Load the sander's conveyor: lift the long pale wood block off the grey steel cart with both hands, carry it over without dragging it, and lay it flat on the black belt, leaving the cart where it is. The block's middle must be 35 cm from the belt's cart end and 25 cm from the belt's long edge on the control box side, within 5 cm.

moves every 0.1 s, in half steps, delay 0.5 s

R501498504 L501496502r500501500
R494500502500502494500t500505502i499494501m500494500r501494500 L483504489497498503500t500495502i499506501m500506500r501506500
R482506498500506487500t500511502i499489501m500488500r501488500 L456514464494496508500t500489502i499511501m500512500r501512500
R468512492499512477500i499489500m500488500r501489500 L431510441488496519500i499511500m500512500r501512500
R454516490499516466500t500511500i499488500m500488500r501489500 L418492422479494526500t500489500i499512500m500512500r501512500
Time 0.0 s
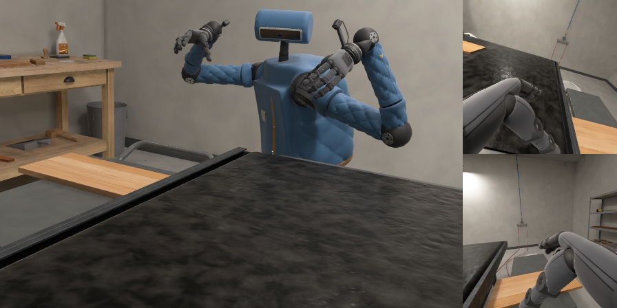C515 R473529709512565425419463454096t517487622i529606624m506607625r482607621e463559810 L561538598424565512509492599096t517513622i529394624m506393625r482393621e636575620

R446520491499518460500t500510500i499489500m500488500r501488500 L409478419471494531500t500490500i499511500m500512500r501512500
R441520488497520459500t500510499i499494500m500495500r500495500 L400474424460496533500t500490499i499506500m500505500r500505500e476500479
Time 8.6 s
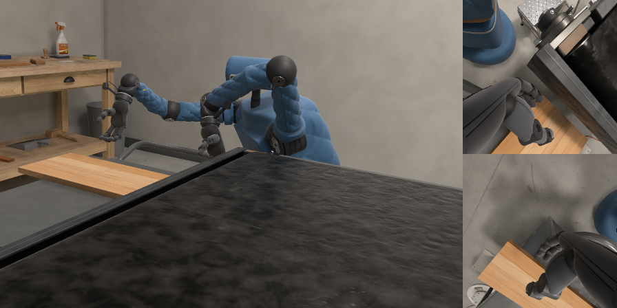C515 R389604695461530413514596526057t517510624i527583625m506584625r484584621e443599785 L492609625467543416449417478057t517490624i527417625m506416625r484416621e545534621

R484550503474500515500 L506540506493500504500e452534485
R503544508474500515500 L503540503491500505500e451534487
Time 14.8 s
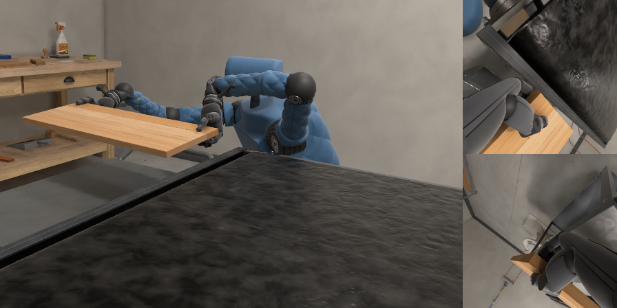C515 R376579680451471418483596477018t517529621i525563624m506564625r486560622e444603780 L489577601454512412464407506014t517466623i525432625m506439625r487443621e563543609

hold
R503488501
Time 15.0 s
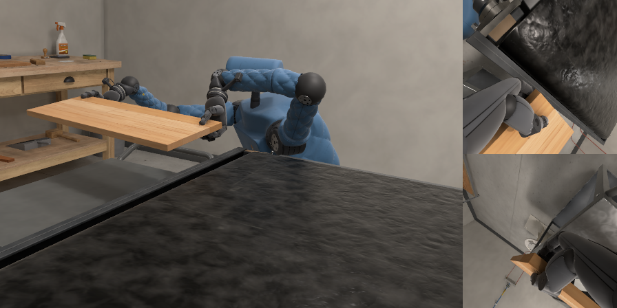C515 R379575680449472419483596478018t517528621i525563624m506564625r486561622e444601780 L490573598452513413463407507014t517466623i525432625m506439625r487443621e568543609

R503490501 L503494503
Re507512496 Le491488503
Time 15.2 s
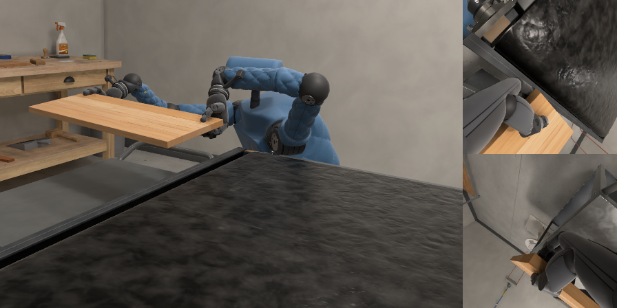C515 R380573680449471419482596477018t517528621i525563624m506564625r486561622e444601780 L490572598452512413463407507014t518466623i525432625m506439625r487443621e568543609

R501492502489500504500e509508497 Le491482503
R503490503487500505500e512502498 Le490478501
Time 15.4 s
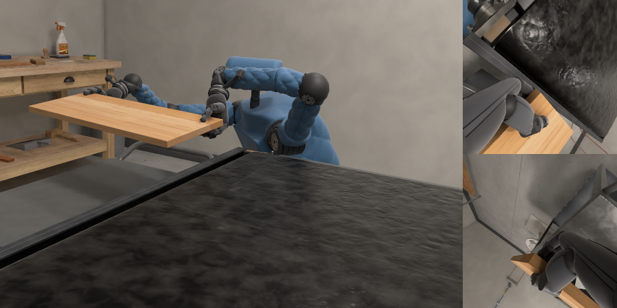C515 R380573680449471419482596477019t517528621i525563624m506564625r486561622e443601780 L490572598452512413463407507014t518466623i525432625m506439625r487443621e568543609

R501494502487500506500t501520494m500487494r501489495e514500497 Le488476502
R501494502e515496495 L501496502e489472504
R501494504489500504500e517492494 Le487468505
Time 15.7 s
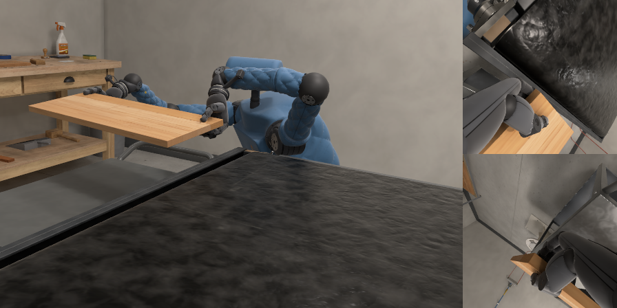C515 R380573680449471419482596477018t517528621i525563624m506564625r486561622e444601780 L490573598452512413463407507014t518466623i525432625m506439625r487443621e568542609

R503492503e521488493 Lt503472488e487464505
Re521486493 Le487462505
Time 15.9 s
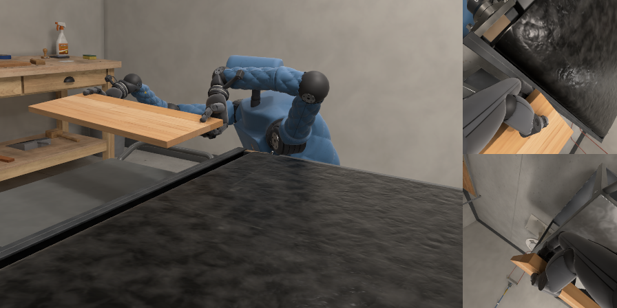C515 R380573680449470419482595476018t517528621i525563624m506564625r486561622e445600780 L490572598452512413464407507014t518466623i525432625m506439625r487443621e568540609

Re523486492 Le485462505
Re524484490 Le482462504
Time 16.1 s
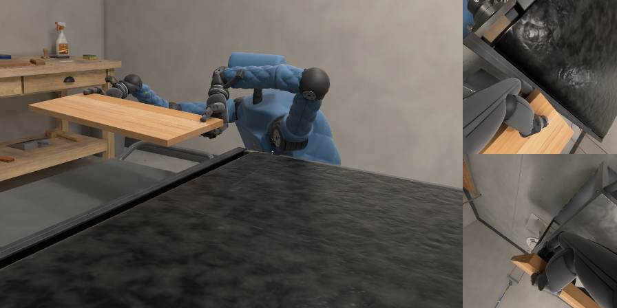C515 R380573680449469420481595475019t517528621i525563624m506564624r486561621e447598781 L490572598452512413464407508014t518466623i525432625m506439625r487443621e568537609

R503492501e515492488 Le487476505
Re521482488 L503494503e484468503
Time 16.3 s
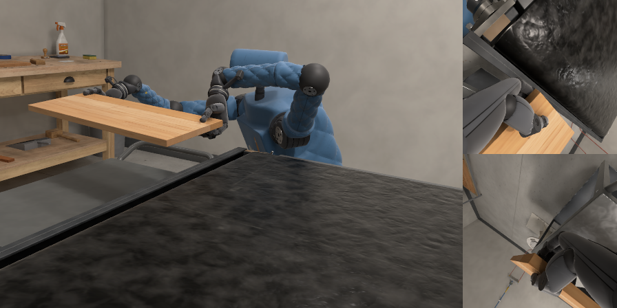C515 R380574680449469420481595475019t517528621i525563624m506564624r486561621e449596781 L490573598452512413464407508014t518466623i525432625m506439625r487443621e568533610

Re526474489 Le483458506
Re532470487 Le477452506
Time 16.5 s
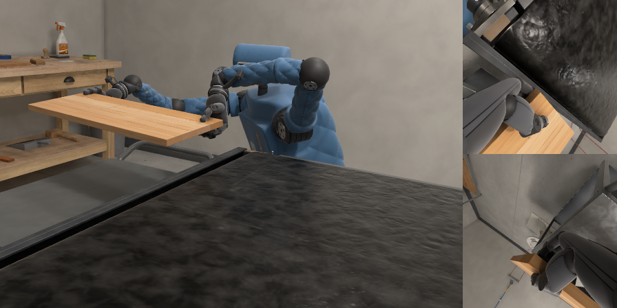C515 R380573680449468420481595475019t517528621i525563624m506564624r486561621e451593781 L490572598452512413464407508014t518466623i525432625m506439625r487443621e567529610

R503496503e515490488 Le482478504
Re523482486 Le481468506
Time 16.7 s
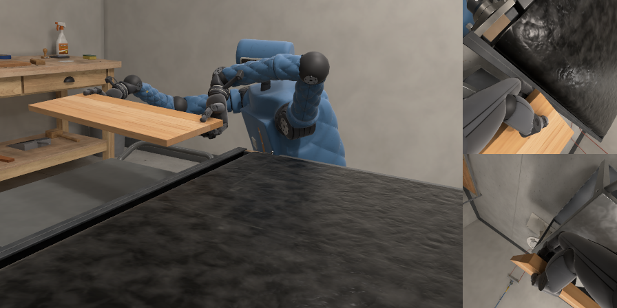C515 R380574680449468420481595475018t517528621i525563624m506564624r486561621e452592781 L490573598452512413463407508014t518466623i525432625m506439625r487443621e567527610

Re526470485 Le480460509
R508482504e516486486 L508490506e485478505
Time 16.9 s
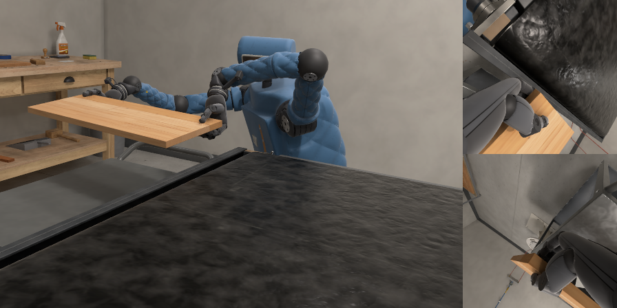C515 R380573680449468420481595475019t517528621i525563624m506564624r486561621e455588781 L490572598452512413464407508014t518466623i525432625m506439625r487443621e566522611

Re522478484 L503494503e482474502
Re525470481 Le479466505
